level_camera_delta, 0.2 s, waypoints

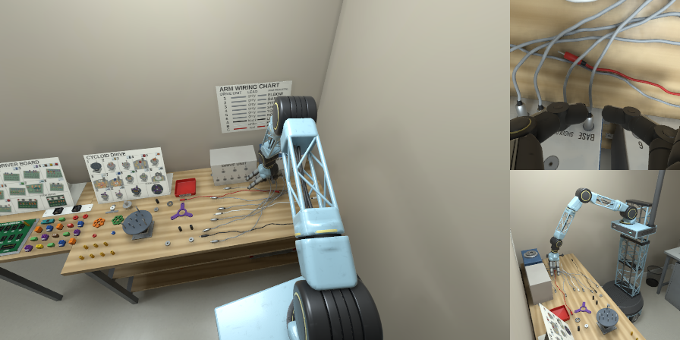R 82 995 895, 5 97 24, -98 10 -20, 17, tips 0 -21 158, 30 125 157, 0 19 160, -30 124 157. Base. Camera 1076, 0 71 70, 100 0 0

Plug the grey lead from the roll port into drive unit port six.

R476500454499500500501t500500500i500500500m500500500r500500500 B500500500
